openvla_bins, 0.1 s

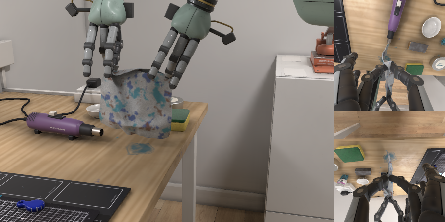R 8 -85 873, -39 87 30, -18 24 -95, 0, tips 0 -12 144, 23 80 144, 0 6 145, -23 80 144. L -123 -106 903, 0 95 31, 25 -30 92, 0, tips 0 10 146, 23 -77 145, 0 -5 148, -23 -78 145. Camera 366, -1 -95 -31

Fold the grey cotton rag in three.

129 125 128 128 128 128 0 128 128 128 128 128 128 128 128 128 128 128 128 129 125 128 128 128 128 0 128 128 128 128 128 128 128 128 128 128 128 128
